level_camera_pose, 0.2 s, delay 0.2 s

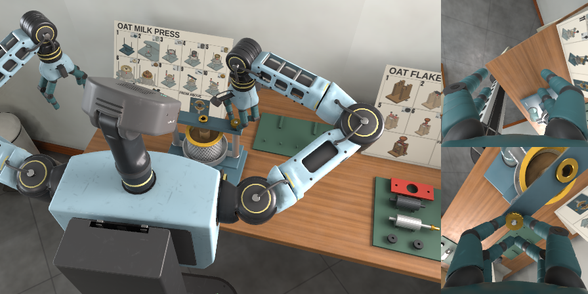R 43 837 725, -1 100 -1, -50 1 86, 22, tips 19 -19 130, 19 19 131, -19 6 126, -19 -6 126. L -456 813 815, 0 100 0, 71 0 70, 84, tips 18 50 131, 19 -50 131, -19 -50 131, -19 50 131. Base. Camera 1083, -1 80 60, 100 2 0
R511709431499600499450501586022t500500500i500500500m500500500r500500500 L386703454500600500571500570084t500500500i500500500m500500500r500500500 B500500500

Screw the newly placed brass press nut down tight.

R511709427499600500549501587007t500519493i500471487m500486493r500513493 L386703454500600500571500570083i500500501
